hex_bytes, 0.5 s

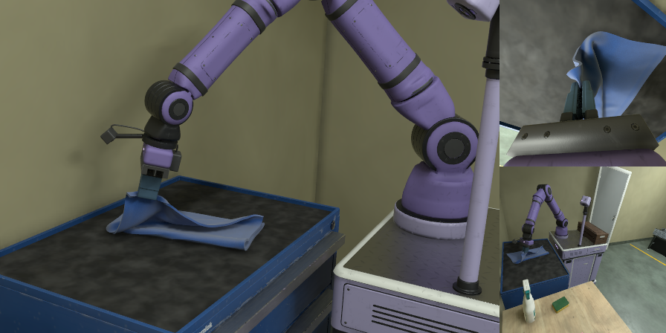R -191 422 1261, -22 97 0, -18 -4 98, 4. Camera 1481, 1 28 96, 100 -4 0

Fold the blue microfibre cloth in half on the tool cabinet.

7DCBC07AA73A9EBBDDF29
